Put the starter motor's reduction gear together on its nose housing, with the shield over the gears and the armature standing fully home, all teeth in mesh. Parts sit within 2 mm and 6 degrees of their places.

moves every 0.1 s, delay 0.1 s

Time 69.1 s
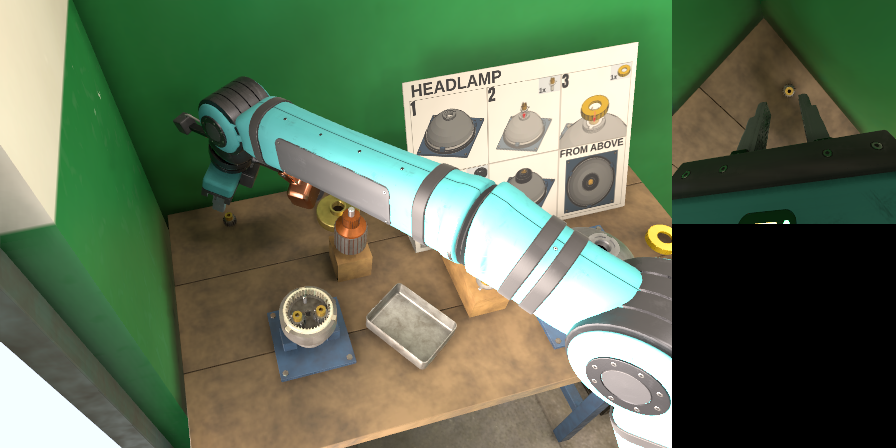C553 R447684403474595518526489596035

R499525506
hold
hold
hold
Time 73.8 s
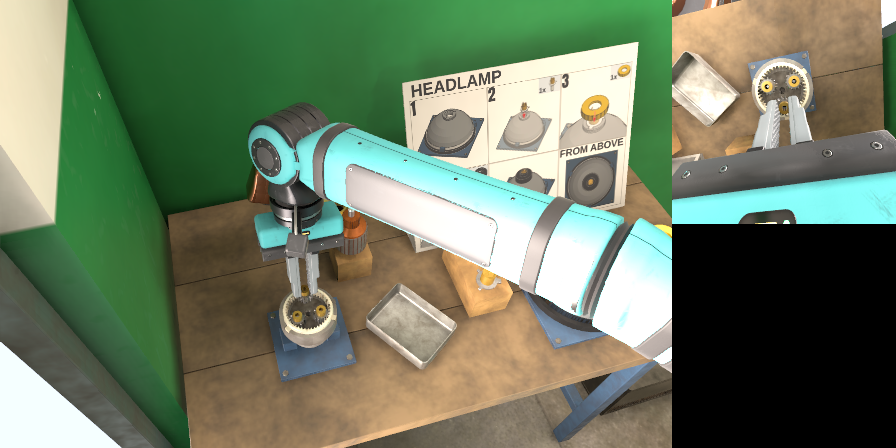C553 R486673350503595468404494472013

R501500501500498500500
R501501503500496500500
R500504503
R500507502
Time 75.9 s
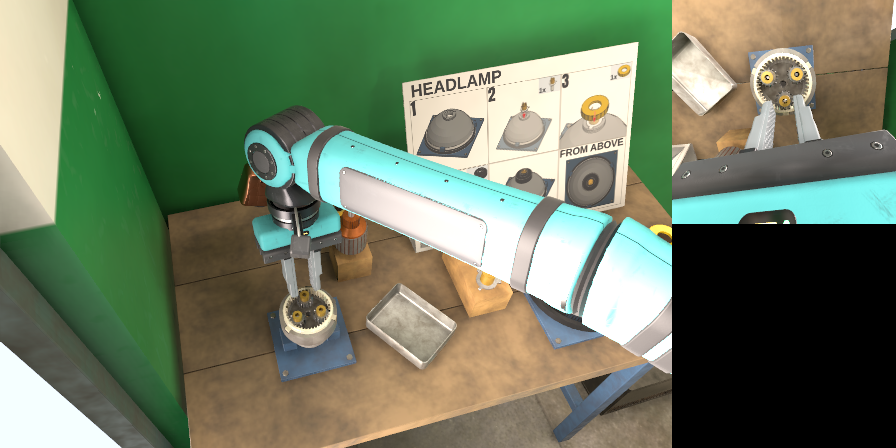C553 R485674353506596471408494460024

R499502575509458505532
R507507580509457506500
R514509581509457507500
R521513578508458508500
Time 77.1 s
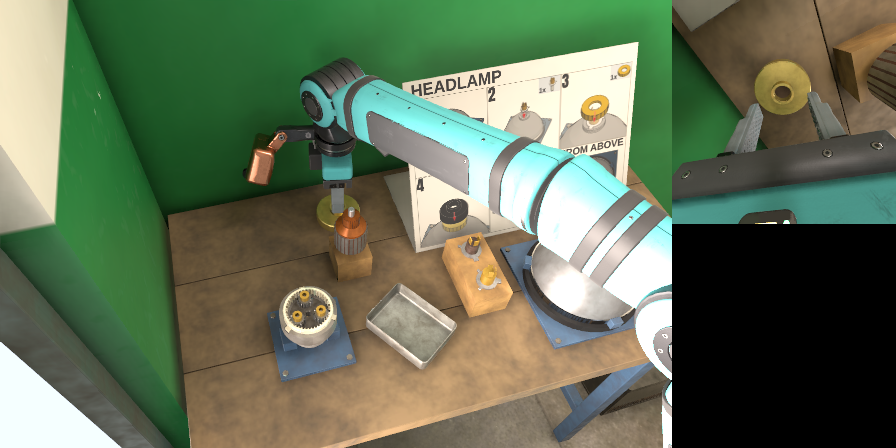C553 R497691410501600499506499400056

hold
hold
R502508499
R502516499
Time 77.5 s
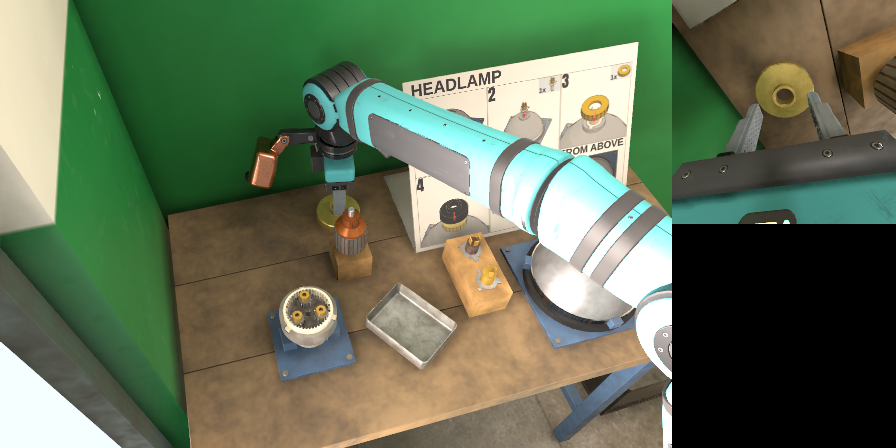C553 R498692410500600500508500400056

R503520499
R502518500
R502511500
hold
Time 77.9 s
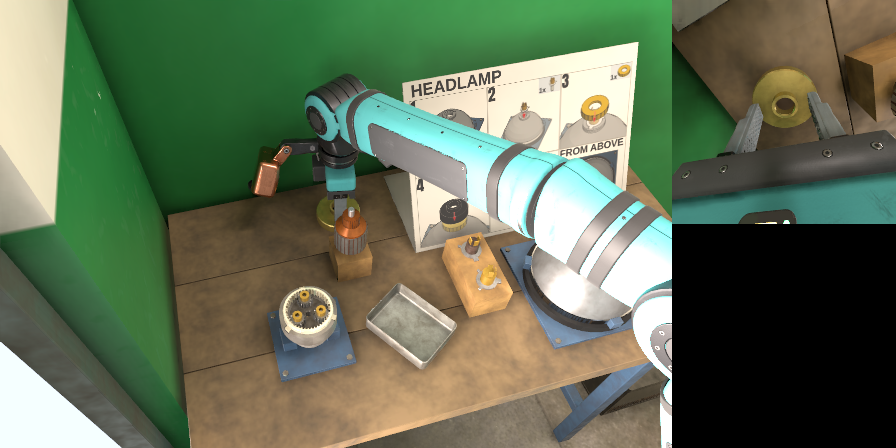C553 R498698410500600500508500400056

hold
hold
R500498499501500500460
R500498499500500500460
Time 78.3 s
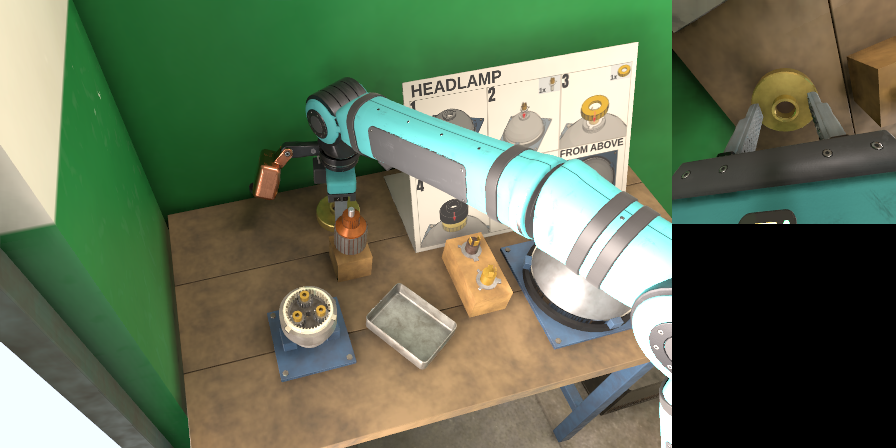C553 R498699410500600500508500400056

R500498499500500500460
R500499500500500500467
hold
hold
R500492499
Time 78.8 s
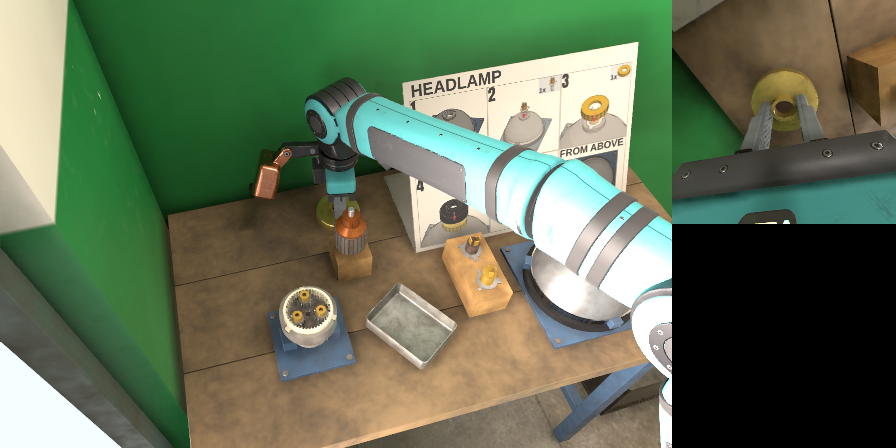C553 R498699410500600500508500400030

R498479498
R491464492
R481454481
R474455475
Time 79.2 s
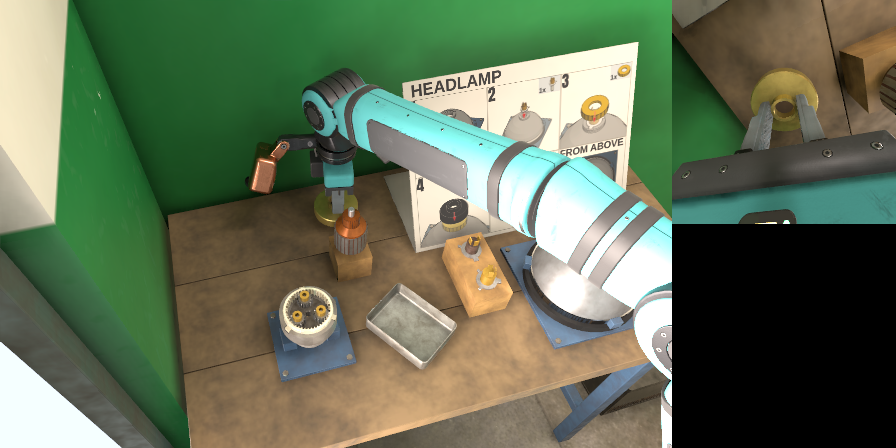C553 R497693409500600500508500400030

R473464473
R479476480
R488487488
hold
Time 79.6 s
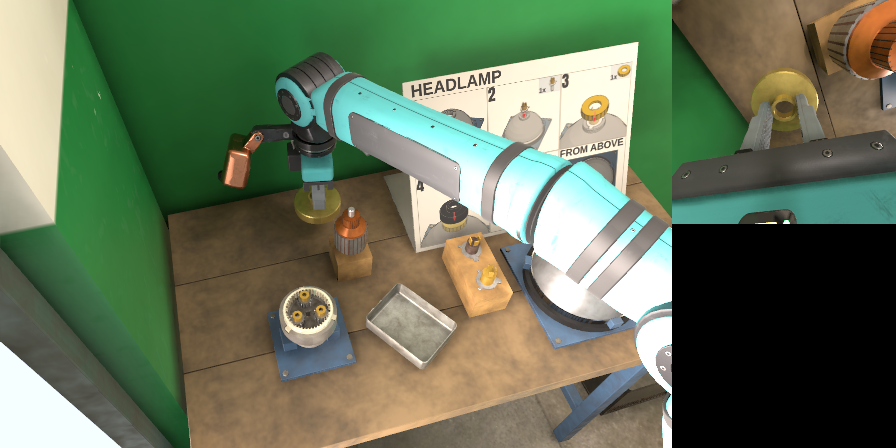C553 R489682402500600500508500400030

hold
hold
R492491488
R483484474
R475476456
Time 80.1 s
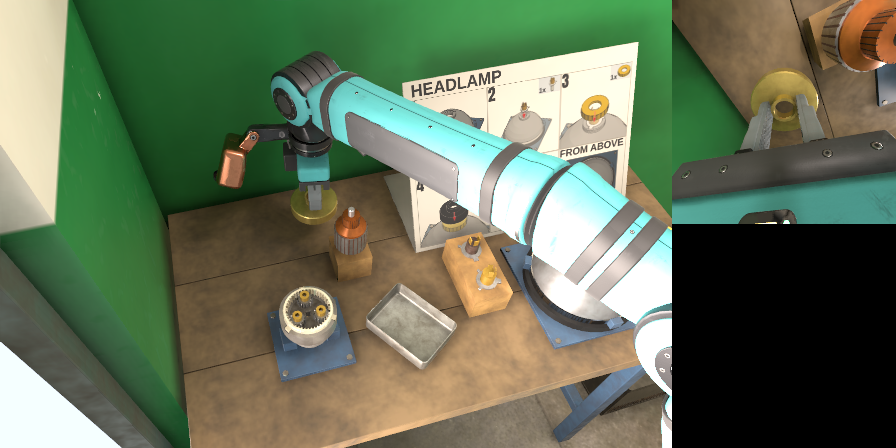C553 R488681401500600500508500400030

R473473443
R479474433
R487476427
R498479424
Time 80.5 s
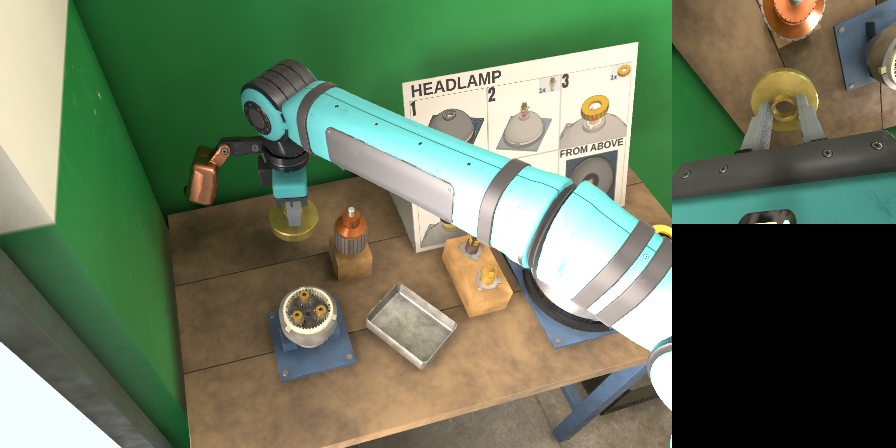C553 R479674385500600500508500400030

R508481423
R519486425
R526492431
R525501449
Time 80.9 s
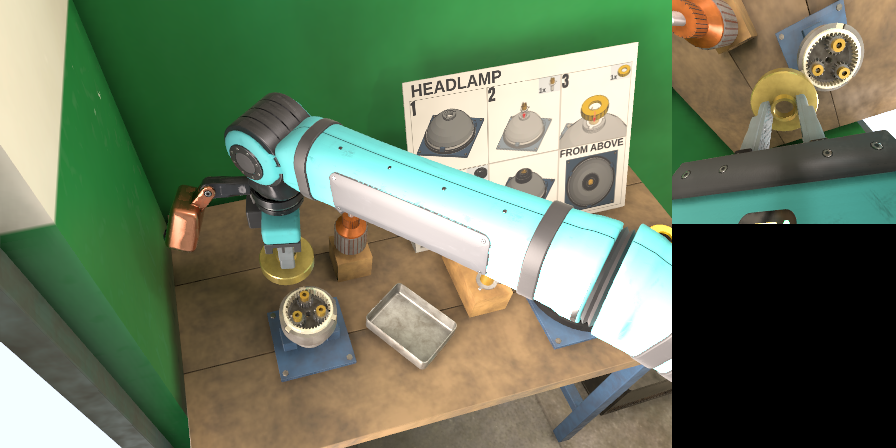C553 R480668360500600501508500400030

R520509467
R512510484
hold
hold
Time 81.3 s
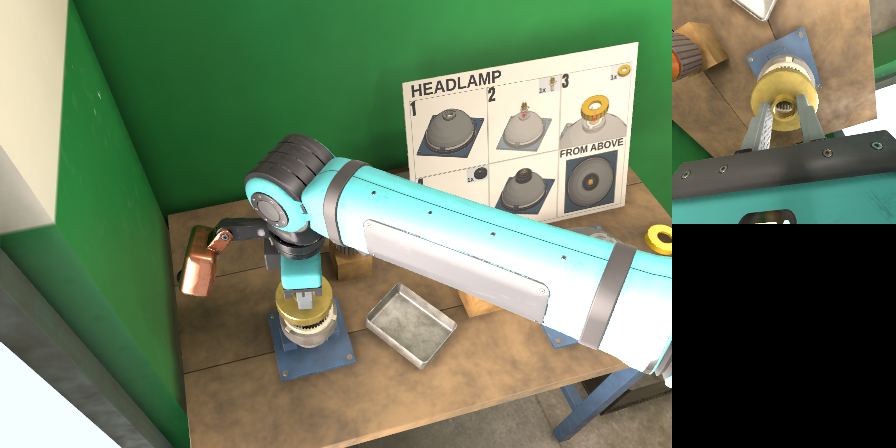C553 R487670347500600500508500400030

hold
hold
R501503501500500501500
R501507501
R501510501500500502500
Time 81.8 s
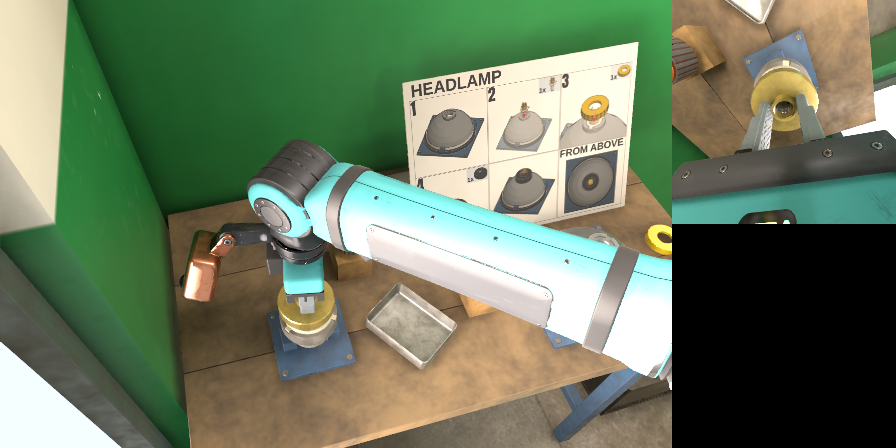C553 R487671346500600500508500400030

R501511501
R501512500
R500512500500500501500
hold
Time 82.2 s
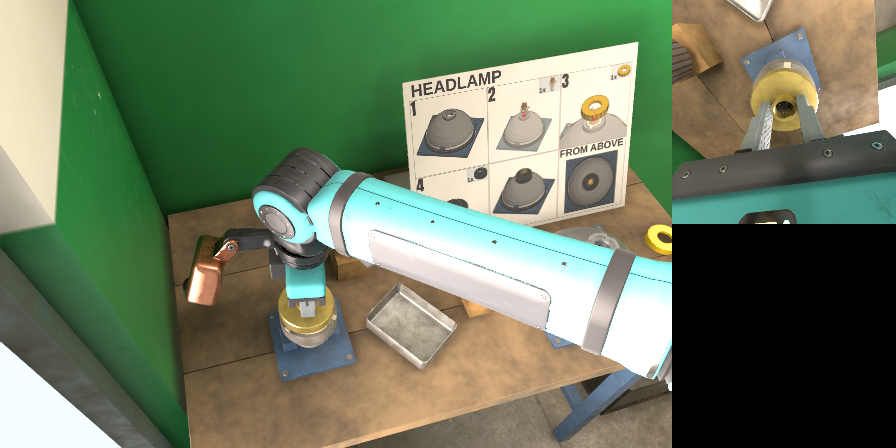C553 R487674347499600500508500400030

R501504500
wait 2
R502503499
R504503499
hold
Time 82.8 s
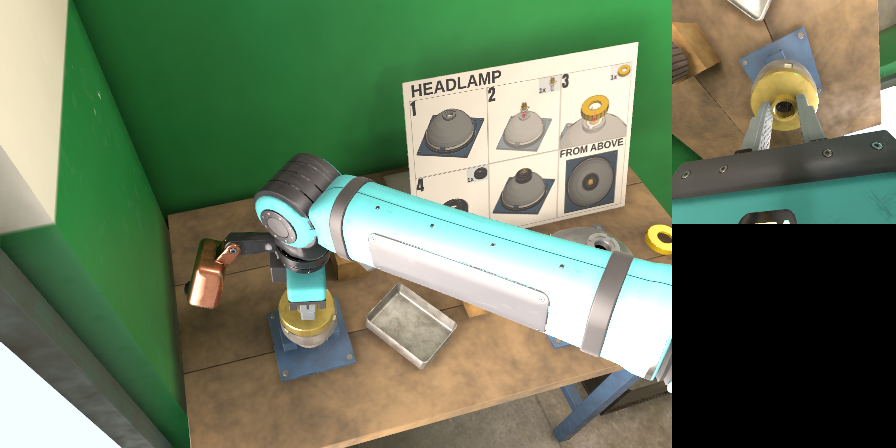C553 R487676347498600500508500400030

hold
R503502499
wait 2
R502502500500500500514
hold
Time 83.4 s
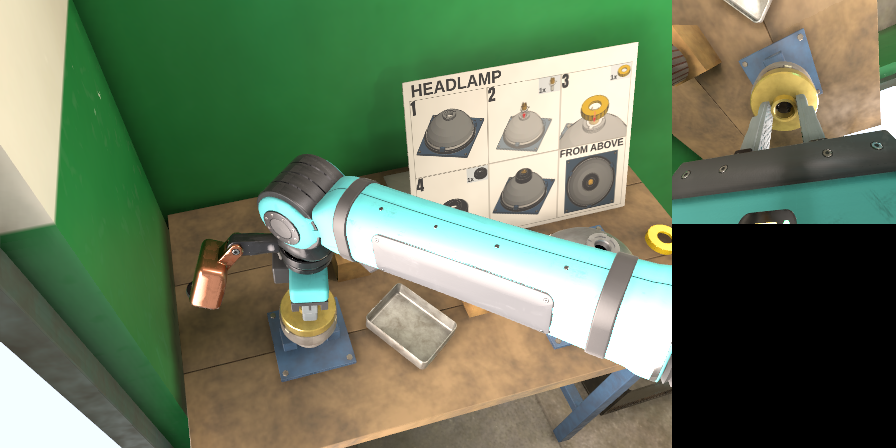C553 R487676346498600500508500400030

hold
R501501500
R501494501
R502482502500500501500
R506469513500500504500
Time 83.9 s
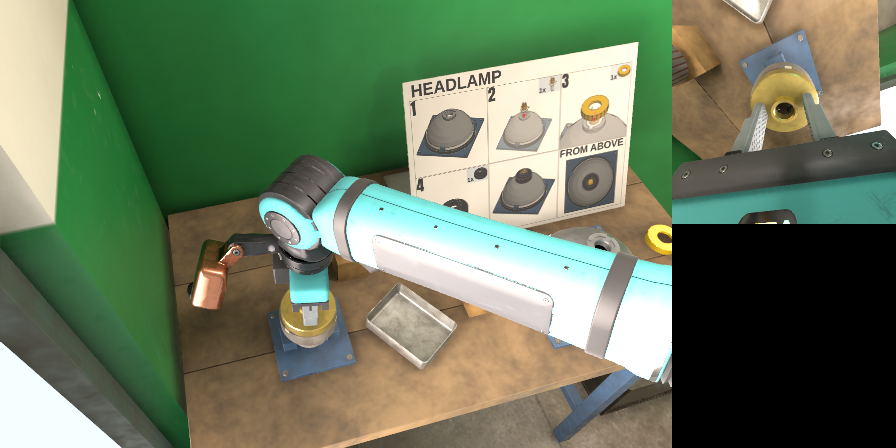C553 R488676346498600500508500400044

R514460529500500507500
R521461548499500509500
R525467562499500511500
R527476569499500511536
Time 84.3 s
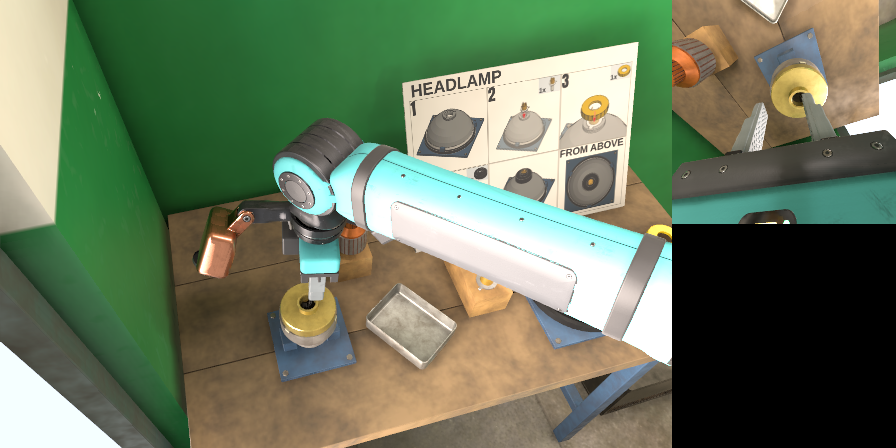C553 R491666354492600499508500400044

R529485570499500512500
R526495559500500511500
R519506543500500509500
R511509525
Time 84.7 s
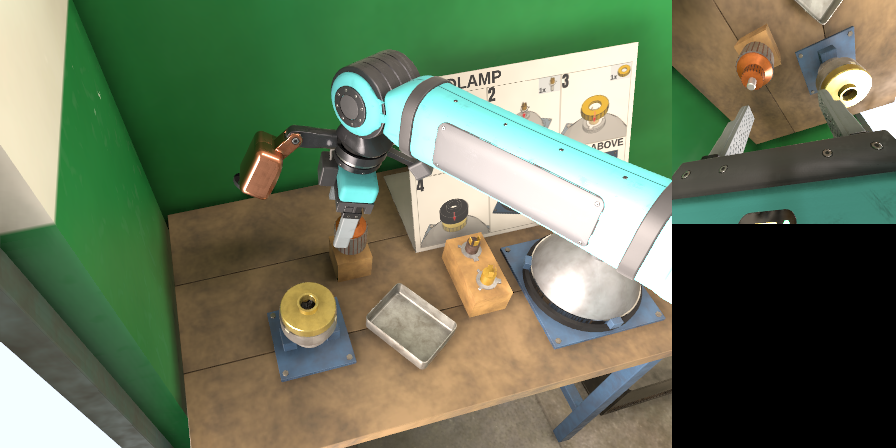C553 R499660376479598497508499400080

R505507511501500503500
R503503504
hold
R501499499500500500500
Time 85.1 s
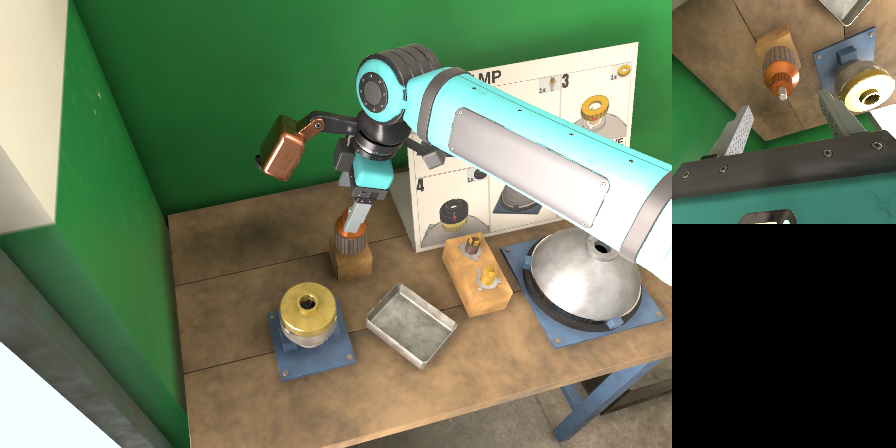C553 R502663382474597498508500400080

hold
hold
R499510498
R498522498
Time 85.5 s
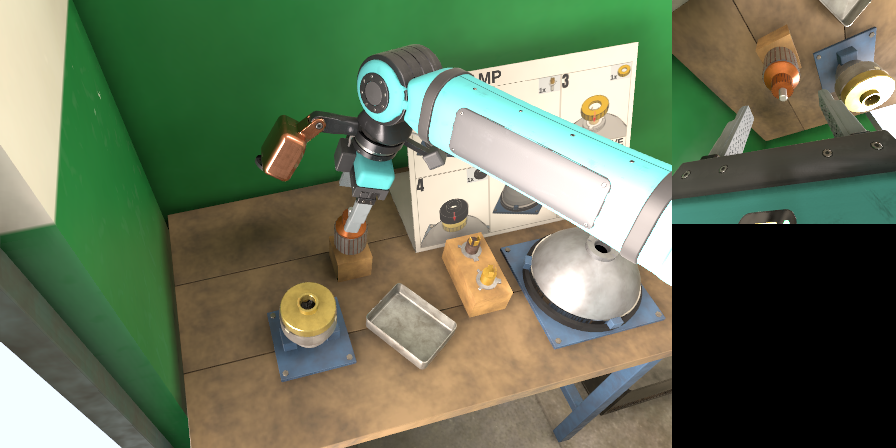C553 R502663382474597498508500400080

R498532498
R499535499
R500532499
R500529499
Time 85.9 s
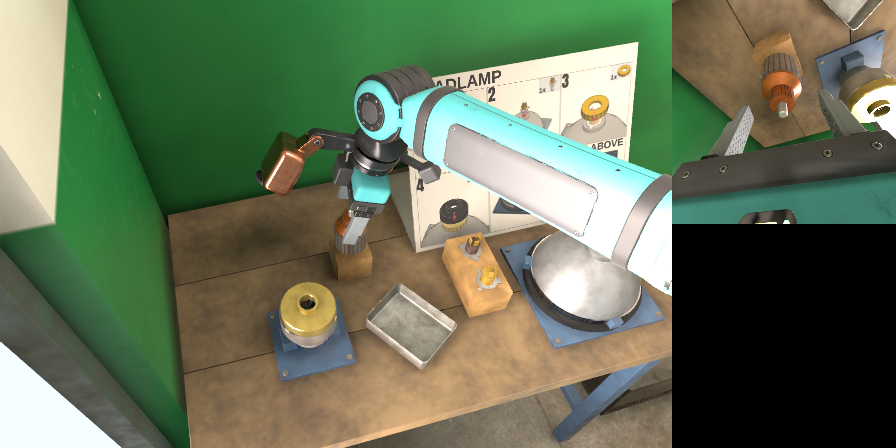C553 R501672382474597498508500400080

R500525499
R500521499
R501517499
R501512500
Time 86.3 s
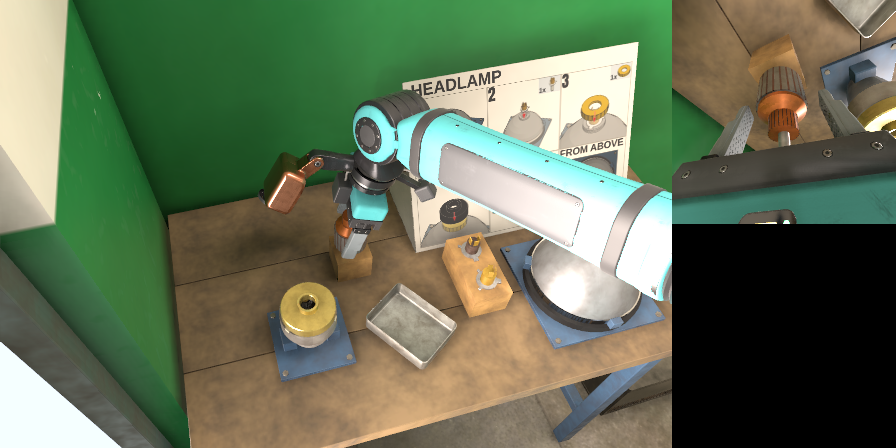C553 R501681382474597498508500400080

R501508500
R501503500500500500460
R500500500500500500460
R501499499500500500460
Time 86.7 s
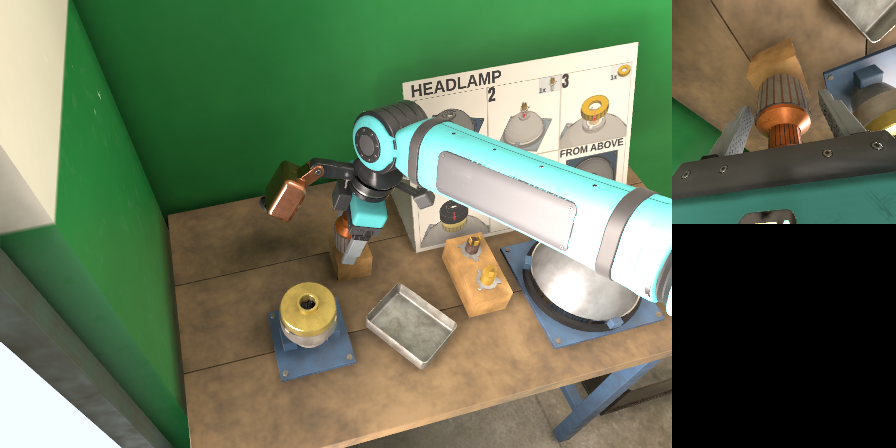C553 R501684382474597498508500400072

R500499499500500500460
R501497499500500500490
R501486500500500500490
R501471500500500500490
R501450498
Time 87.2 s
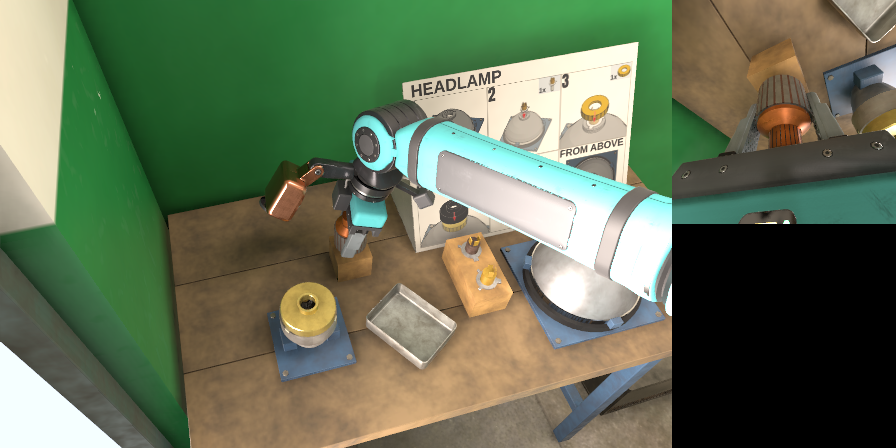C553 R501684382475597497508499400054

R500435493
R493427479
R484430462
R476441445500501501500
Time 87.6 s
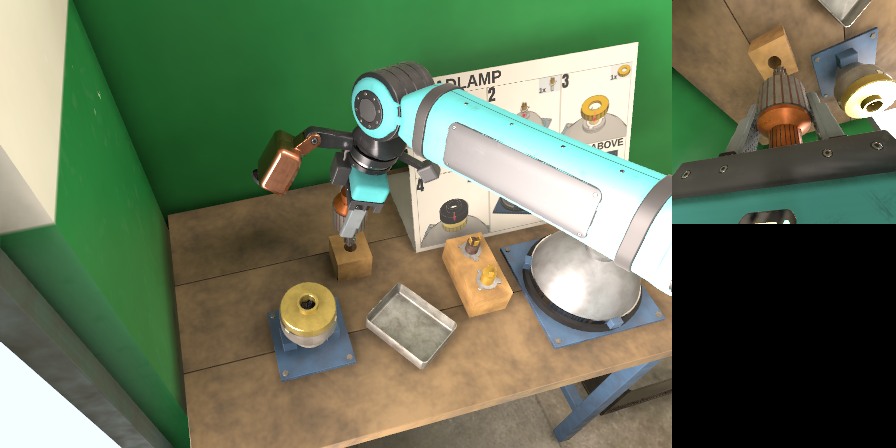C553 R500665379475597498508500400054

R470455435
R468469430500501500500
R469479431500501500500
R476493445
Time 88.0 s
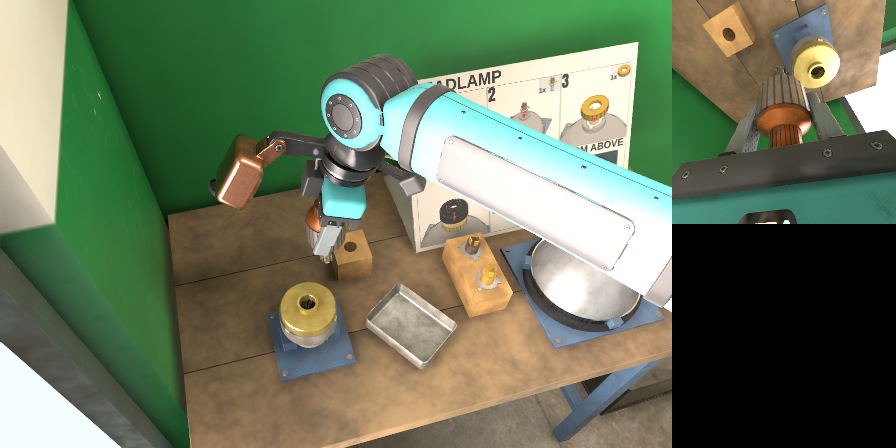C553 R490652359475597498507500400054

R484504462
R493507480
hold
R500499497
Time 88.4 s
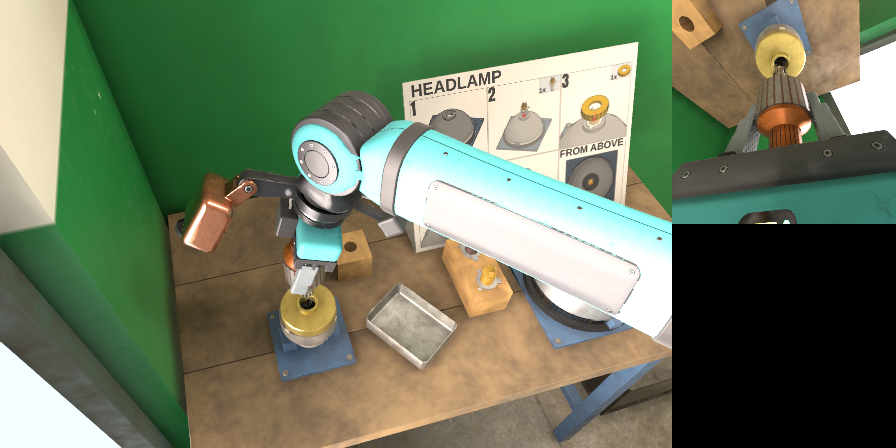C553 R484653346474597498506500400054

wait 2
R502496500
R502498500500502500500
R503503501500506500500
R503507501500509500500
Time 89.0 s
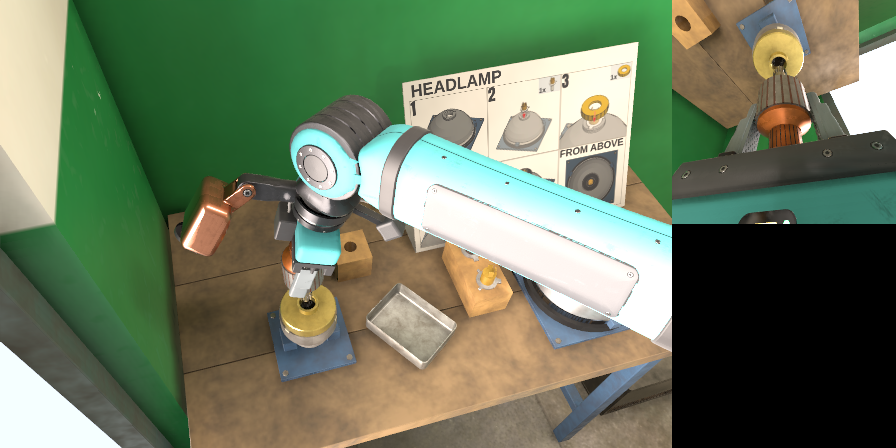C553 R484654346474597498506500400054

R503509502500511500500
R502509502500509500500
R502511501
R502512501
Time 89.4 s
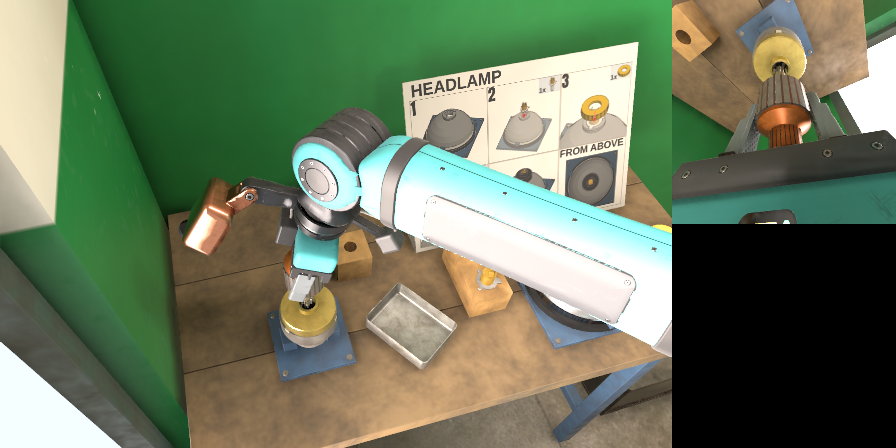C553 R485658347474597501495500400054

R502511500
R503508500
hold
hold
